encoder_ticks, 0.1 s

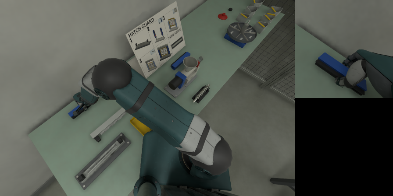R joints -65 56 95 -9 19, 305 581 20, -15 13 -98, 64 77 0, 34, tips 15 20 124, 21 69 125, 4 69 125. Torso joints 719. Base. Camera 2 178 800, 44 3 -90, 8 -100 0
1311,2681,3132,1941,2259,34,15,20,124,21,69,125,4,69,125,719,0,0,2048

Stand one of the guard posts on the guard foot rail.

1312,2671,3139,1944,2258,19,17,43,119,20,55,121,4,61,123,719,0,0,2048
